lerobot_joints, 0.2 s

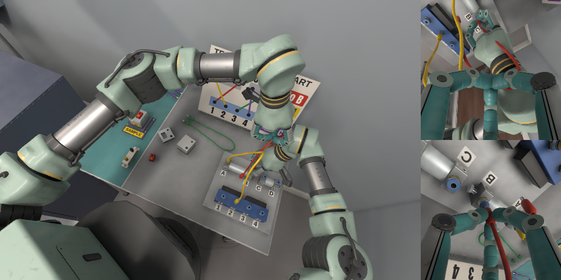R joints 84 18 -89 63 -111 104 69, 574 -76 100, -19 20 -96, -52 81 27, 8, tips 0 -13 146, 10 5 146, -12 6 146. L joints 98 8 -73 71 -121 110 48, 573 -60 317, 11 -32 -94, 95 32 0, 0, tips 0 8 133, 7 -1 133, -8 -5 134. Torso joints 381. Base. Camera 244 -64 765, 40 25 -88, 66 -75 9
{"right_j1.pos": 84.5, "right_j2.pos": 17.8, "right_j3.pos": -89.3, "right_j4.pos": 62.8, "right_j5.pos": -110.8, "right_j6.pos": 103.9, "right_j7.pos": 68.5, "right_grip.pos": 6, "right_thumb_x.pos": 0.0, "right_thumb_y.pos": -12.6, "right_thumb_z.pos": 145.8, "right_index_x.pos": 9.7, "right_index_y.pos": 5.1, "right_index_z.pos": 145.9, "right_middle_x.pos": -11.7, "right_middle_y.pos": 6.1, "right_middle_z.pos": 146.0, "left_j1.pos": 98.4, "left_j2.pos": 8.0, "left_j3.pos": -72.6, "left_j4.pos": 71.2, "left_j5.pos": -121.4, "left_j6.pos": 109.8, "left_j7.pos": 48.3, "left_grip.pos": 0, "left_thumb_x.pos": 0.0, "left_thumb_y.pos": 7.6, "left_thumb_z.pos": 133.3, "left_index_x.pos": 6.7, "left_index_y.pos": -1.2, "left_index_z.pos": 132.6, "left_middle_x.pos": -8.5, "left_middle_y.pos": -5.1, "left_middle_z.pos": 134.4, "t1.pos": 380.9, "forward.pos": 0.0, "left.pos": 0.0, "turn_left.pos": 0.0}

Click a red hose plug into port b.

{"right_j1.pos": 83.8, "right_j2.pos": 17.8, "right_j3.pos": -89.3, "right_j4.pos": 62.8, "right_j5.pos": -111.0, "right_j6.pos": 103.3, "right_j7.pos": 68.6, "right_grip.pos": 0, "right_thumb_x.pos": 0.0, "right_thumb_y.pos": -2.4, "right_thumb_z.pos": 139.8, "right_index_x.pos": -6.3, "right_index_y.pos": -0.9, "right_index_z.pos": 136.9, "right_middle_x.pos": 4.1, "right_middle_y.pos": -2.3, "right_middle_z.pos": 136.4, "left_j1.pos": 98.4, "left_j2.pos": 8.0, "left_j3.pos": -72.7, "left_j4.pos": 71.1, "left_j5.pos": -121.4, "left_j6.pos": 109.8, "left_j7.pos": 48.2, "left_grip.pos": 0, "left_thumb_x.pos": 0.0, "left_thumb_y.pos": 1.0, "left_thumb_z.pos": 128.3, "left_index_x.pos": -1.5, "left_index_y.pos": 0.9, "left_index_z.pos": 126.5, "left_middle_x.pos": 2.4, "left_middle_y.pos": 1.0, "left_middle_z.pos": 126.8, "t1.pos": 380.8, "forward.pos": 0.0, "left.pos": 0.0, "turn_left.pos": 0.0}
